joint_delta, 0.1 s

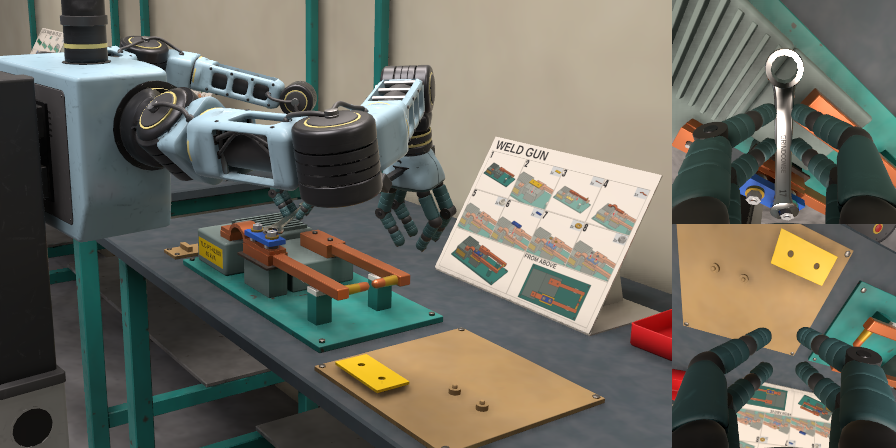R joints 136 88 -127 126 -88 87 113, 400 -337 219, 17 5 -98, -26 97 0, 21, tips 19 -18 131, 19 19 131, -19 19 131, -19 -19 131. L joints 97 30 -108 77 -80 78 -13, 548 161 125, -2 0 -100, 54 -84 -1, 10, tips 19 13 130, 19 -13 131, -19 -14 131, -19 13 131. Torso joints 764. Base. Camera -524 -1289 611, 60 75 -27, 78 -63 1

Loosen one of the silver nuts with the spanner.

R500501500501499501500501t500500500i500500500m500500500r500500500 L504501505475506513474490t500484493i500527485m500527485r500472484
